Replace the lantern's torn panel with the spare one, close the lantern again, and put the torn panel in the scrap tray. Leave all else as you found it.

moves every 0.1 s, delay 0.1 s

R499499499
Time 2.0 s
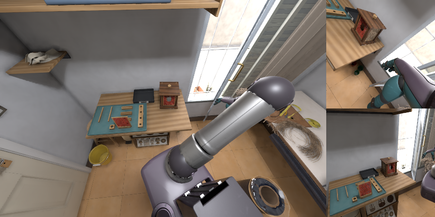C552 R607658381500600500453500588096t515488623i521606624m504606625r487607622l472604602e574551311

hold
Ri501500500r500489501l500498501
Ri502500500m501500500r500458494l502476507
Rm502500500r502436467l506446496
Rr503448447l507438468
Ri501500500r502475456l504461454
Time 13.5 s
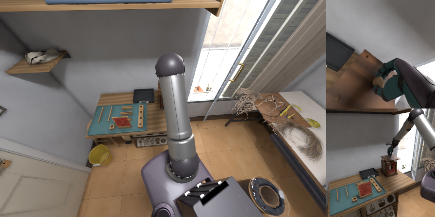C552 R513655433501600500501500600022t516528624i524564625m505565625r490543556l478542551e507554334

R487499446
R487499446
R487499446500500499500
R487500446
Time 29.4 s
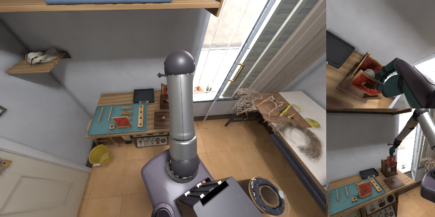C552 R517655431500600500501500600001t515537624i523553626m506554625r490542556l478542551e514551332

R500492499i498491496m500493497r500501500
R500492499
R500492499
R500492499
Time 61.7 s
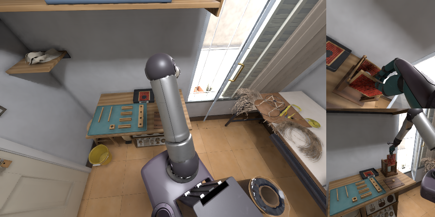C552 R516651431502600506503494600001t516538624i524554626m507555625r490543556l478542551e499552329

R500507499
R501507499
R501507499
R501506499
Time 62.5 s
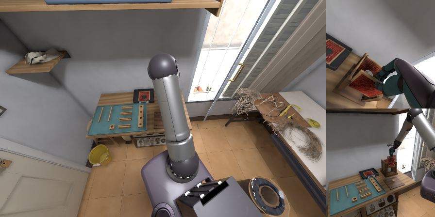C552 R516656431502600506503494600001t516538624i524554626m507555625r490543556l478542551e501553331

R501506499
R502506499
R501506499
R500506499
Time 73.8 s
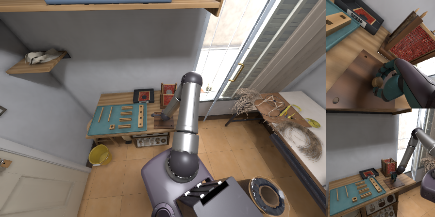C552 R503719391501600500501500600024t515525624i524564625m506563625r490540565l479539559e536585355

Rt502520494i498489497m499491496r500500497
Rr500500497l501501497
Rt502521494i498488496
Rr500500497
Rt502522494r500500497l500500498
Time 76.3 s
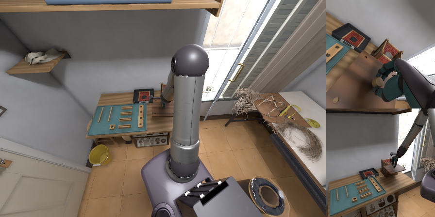C552 R501663396500600500501500600021t515526624i524563626m505562625r490543556l478542551e518537326

R502481503
R501482505500500500500e450500481
R501481506e449503481
R504480515501501500500
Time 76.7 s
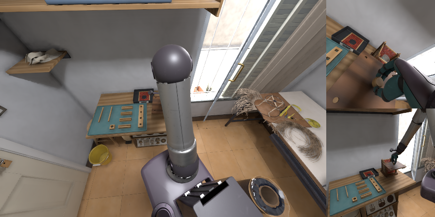C552 R501655398500600500501500600021t515526624i524563626m505562625r490543556l478542551e504534317

R508483527
R511488539
R513494544
R513497545
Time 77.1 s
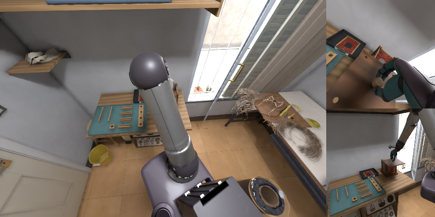C552 R503650408500600500502500600021t515526624i524563626m505562625r490543556l478542551e491538316

R513498545501501500500
R513499545
R512499545
R512499545
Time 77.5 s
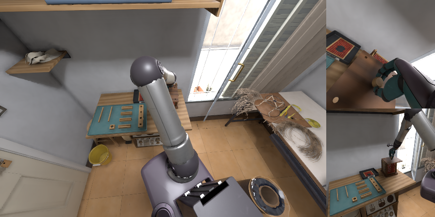C552 R507650426500600500502500600021t515526624i524563626m505562625r490543556l478542551e487547329

R512498545501501500500e495530531
R512498545t502527491i498483494m500490496
R512499545
R510502541
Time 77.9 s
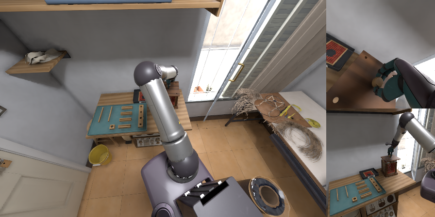C552 R513655435500600500504500600021t514526624i525563625m505562625r490543556l478542551e488560333

R510505537
R507509527
R505512519
R502513509
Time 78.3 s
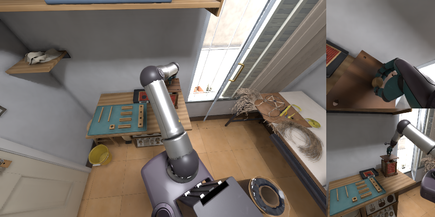C552 R516657447500600500504500600021t513526624i525563625m505562625r490543556l478542551e490570342

R501512503
R501508499t505527491i496484494
hold
hold
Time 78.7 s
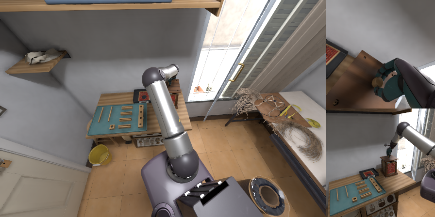C552 R517661449500600501504499600021t514526624i525563625m505562625r490543556l478542551e491573345

hold
R500498499
R500499499
R501500499
R501502498501499500500
R501502498
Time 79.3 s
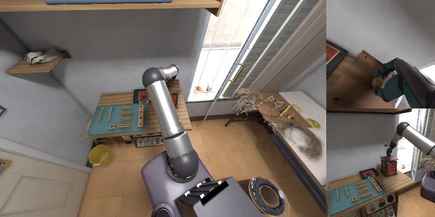C552 R517662449500600501504499600021t514526624i524563625m505562625r490543556l478542551e492574345

R501502498
R501501498
R500501498i497483493
R500501499
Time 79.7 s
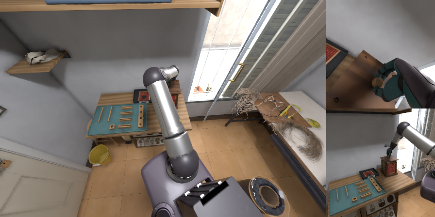C552 R517663449500600502503498600021t514526624i524563625m505562625r490543556l478542551e492573345

R500501499
R500501499
R501501499
R501501499
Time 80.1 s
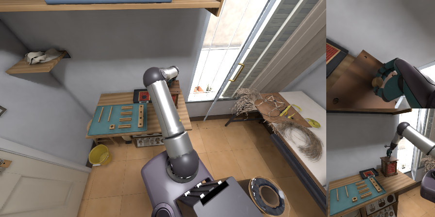C552 R517664449500600502503498600021t514526624i525563625m505562625r490543556l478542551e492574345

R501502499
hold
R500501499
R500501499
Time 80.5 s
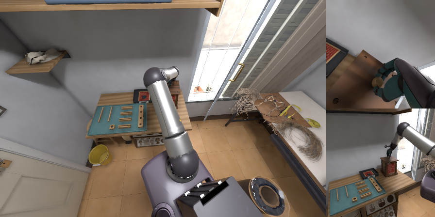C552 R517665449500600502503498600021t514526624i525563625m505562625r490543556l478542551e493574346

R500502499
hold
R501501498
R501501498t505527491i496482493m501491497
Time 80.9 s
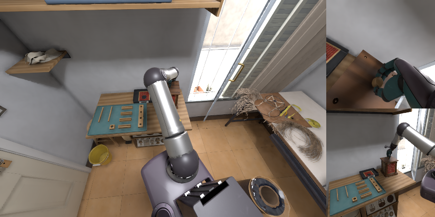C552 R517666449500600502503498600021t514526624i525563625m505562625r490543556l478542551e493574346

R500502498
R500501499
R500501499
R500501499
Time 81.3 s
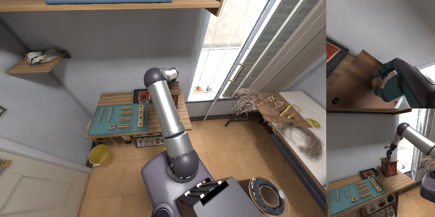C552 R517667449500600502503498600021t515526624i524563625m507562626r490543556l478542551e493575346

hold
R500501499
hold
R501500499
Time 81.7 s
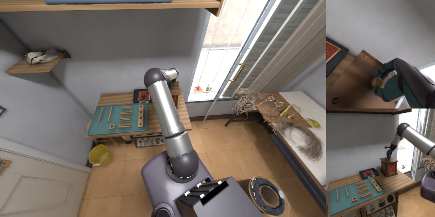C552 R517668449500600502503498600021t515526624i524563625m507562626r490543556l478542551e493575346

R501500499
hold
R500501499
hold
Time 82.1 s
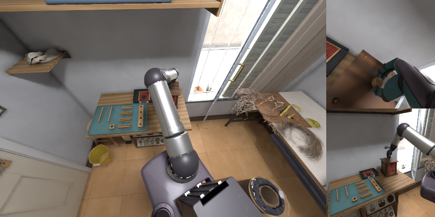C552 R517668449500600502503498600021t515526624i524563625m507562626r490543556l478542551e493575347

R500501499
hold
R501501498
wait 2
R500501499
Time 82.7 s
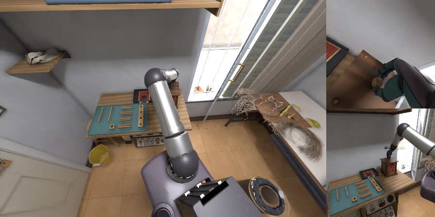C552 R517669449500600502503498600021t515526624i524563625m507562626r490543556l478542551e493575347

hold
R500499499
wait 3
Rt506527490
hold
Rt505526491i496482493m499492496
Rt502513497i498491497m500496498
Rt499500500i501500500m500501500
Rt500498500i501502500m501503500
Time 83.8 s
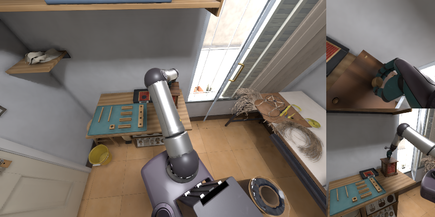C552 R517669449500600502503498600022t515526624i523563625m506562625r490543556l478542551e493575347

Rt500496500i500504500m500504500
Rt500490500i500512500m500514500r500498502l500499501
Rt501481499i499521499m500523499r500499504l500499503
Rt500487500i499517500m500518500r500498507l501497504
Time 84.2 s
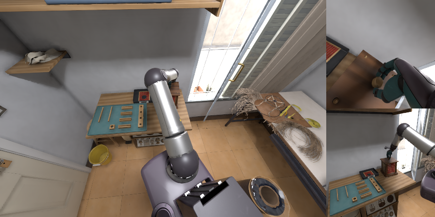C552 R517669449500600502503498600032t515521624i524568626m507568625r490543556l478541551e493575347

Rt500494500i499509500m500509500l501499506
Rm499501500r500500504l500500504
Rr500500502l500499503
Rr500500502l500500502
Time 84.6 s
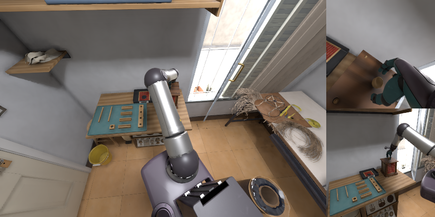C552 R517669449500600502503498600062t515508624i524585625m507585625r490541563l479539557e493575347

hold
Rr500500502l500500501
Rr500499501
Rr500499501
Rt500499500i500501500m500501500
R501496499t500487500i500513500m500513500
R501490499t501480499i500521499m500521500
R500480499t500482499
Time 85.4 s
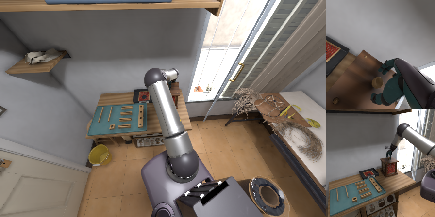C552 R517669449500600502503498600067t515506624i524588626m506588625r490540566l478539559e493575347

R500471498t500490498
R501462497
R504455494m500501500
R512456487500499500500t500499500
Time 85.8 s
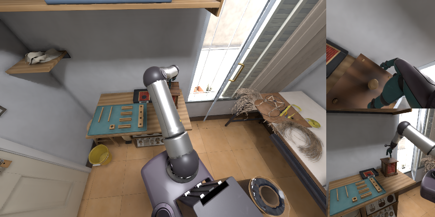C552 R517660449500600502503498600096t515489623i524605625m506606625r490540566l478539559e493572344

R523464478500498500500
R533477469500497500500e518471483
R539486465500497500500
R540492463499497500500
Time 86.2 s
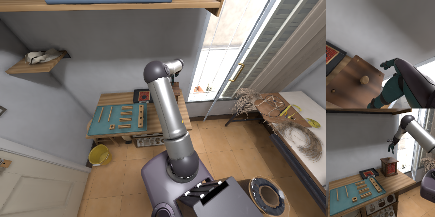C552 R523647443500600502501498600096t515487623i524605625m506606625r490540566l478539559e496562338

R541494463499497500500
R540495463499496501500e526479486
R541495464500496500500
R541495464500496500500
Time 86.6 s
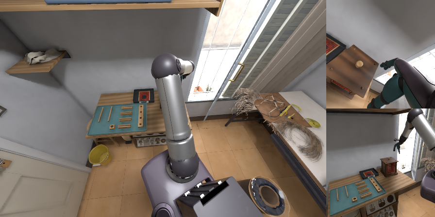C552 R537645430500600502498498600096t515488623i524605625m506606625r490540566l478539559e505553332

R540495463499497500500
R540495462499497500500
R540495462499497500500
R540495462499497500500e520490488
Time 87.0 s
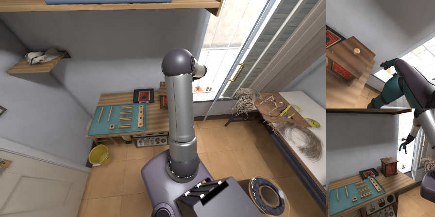C552 R548639423500600501493499600096t515488623i524605625m506606625r490540566l478539559e511542332

R540495463499497500500
R537495465499497500500
R533495469500497500500
R526496475
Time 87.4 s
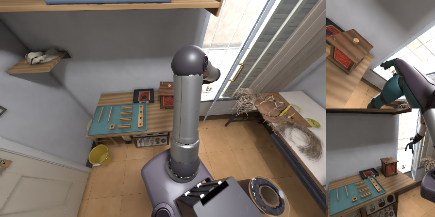C552 R562637411500600501489499599096t515488623i524605625m506606625r490540566l478539559e519539328

R520497481500498500500
R513498487
hold
hold
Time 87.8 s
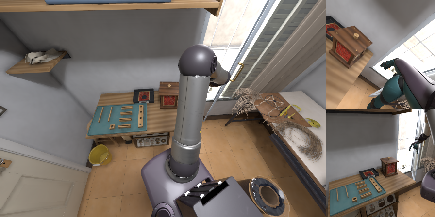C552 R569636404500600501486499599096t515488623i524605625m506606625r490540566l478539559e523537326

hold
hold
hold
hold
